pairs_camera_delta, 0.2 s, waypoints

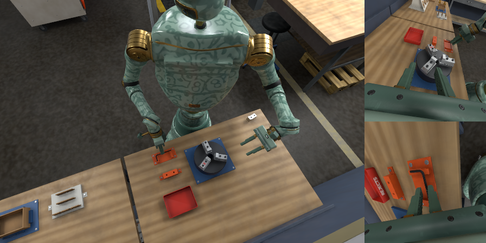R -114 165 1029, 18 80 57, -31 -50 81, 13. L 300 127 865, -80 52 30, -38 -82 42, 42. Base. Camera 1029, -1 -45 -89

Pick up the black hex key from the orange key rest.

R: position x=+6 y=+5 z=+9 | L: position x=+0 y=+0 z=+0 grip=-1 | base forward=+0 left=+0 turn_left=+0.0
